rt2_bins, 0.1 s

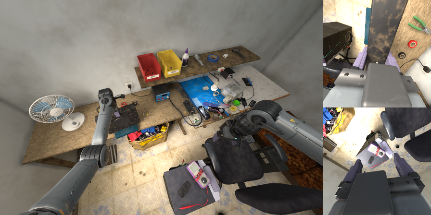R 488 -293 1210, 0 0 -100, 0 -100 0, 94. L 607 441 1099, 0 0 -100, 81 58 0, 54. Base. Camera 230 14 1813, 56 11 -82, 19 -98 0

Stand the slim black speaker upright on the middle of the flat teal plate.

0 128 128 128 128 128 128 0 129 128 126 128 128 128 136 128 128 128
